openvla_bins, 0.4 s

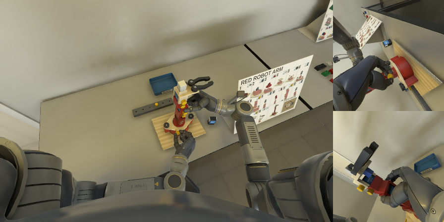R 66 -31 564, -93 33 -19, -38 -81 45, 42, tips 15 15 124, 24 72 126, 6 72 125, -10 43 56, -22 42 51. L 53 106 634, -38 -54 75, -92 26 -28, 9, tips 15 -36 124, 24 -60 125, 6 -61 125, -10 -43 56, -22 -42 51. Base. Head 2 61. Camera 1439, 0 -48 -87

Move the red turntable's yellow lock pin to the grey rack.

128 128 128 128 128 128 73 128 128 128 128 128 128 128 128 128 128 128 128 128 128 128 101 123 118 76 133 103 0 128 128 128 128 128 128 128 128 128 128 128 128 128 128 128 128 128 128 128 128
